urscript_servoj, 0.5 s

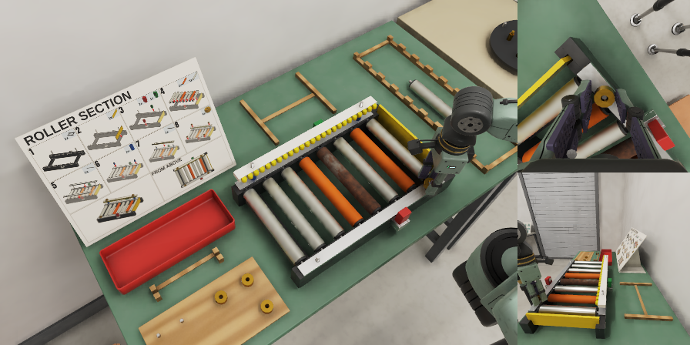R joints 104 110 -66 138 120 -90 167, 477 -133 942, 0 0 -100, -78 63 0, 33. Torso joints 618. Base. Camera 236 486 1815, 46 -29 -84, -55 -84 -2
servoj([1.8209, 1.9204, -1.1606, 2.4146, 2.1022, -1.5637, 2.9164])
rq_move(186)
set_torso([0.618])
set_base([0.000, 0.000, 0.0000])

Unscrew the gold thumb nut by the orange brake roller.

servoj([1.8205, 1.9202, -1.1610, 2.4151, 2.1020, -1.5635, 2.9155])
rq_move(221)
